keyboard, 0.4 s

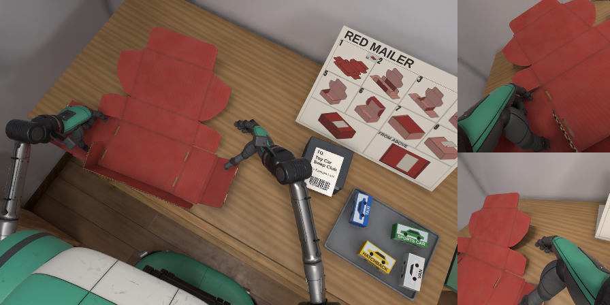R 25 886 346, -74 67 6, 25 19 95, 96, tips 15 -22 117, 21 111 121, 4 112 122, -12 111 119, -28 109 99. L -365 945 400, 15 99 -7, -39 0 -92, 58, tips 15 3 124, 15 -96 125, 6 -44 74, -10 -40 66, -21 -39 60. Base. Camera 960, 1 94 34, 100 -2 0

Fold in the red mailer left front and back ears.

R> a10 f5 w58 i1 q2 j6 x1 thumb 0 8 5 index 0 -1 0 middle 0 1 -1 ring 0 -2 1 little 0 -1 0 L> x15
